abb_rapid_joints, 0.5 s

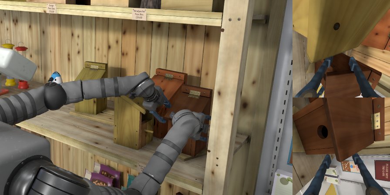R joints 52 -6 9 82 159 77 -121, 839 -236 1131, 93 6 -36, 36 -2 93, 75. L joints 99 -3 -90 44 -141 74 -56, 833 -42 1155, 76 -3 -65, 65 1 76, 58. Camera -342 -690 1599, 81 52 -27, 55 -83 5
T_ROB_R: MoveAbsJ [52.0,-5.7,8.8,82.4,158.9,77.4,-121.0], vmax, fine, tool0;
T_ROB_R: g_MoveTo 75.4;
T_ROB_L: MoveAbsJ [99.5,-3.4,-89.7,43.8,-141.3,74.2,-56.0], vmax, fine, tool0;
T_ROB_L: g_MoveTo 58.0;

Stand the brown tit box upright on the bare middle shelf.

T_ROB_R: MoveAbsJ [53.3,-7.5,8.5,77.7,160.0,71.4,-119.9], vmax, fine, tool0;
T_ROB_L: MoveAbsJ [96.6,-8.6,-87.8,34.2,-140.3,66.7,-58.3], vmax, fine, tool0;
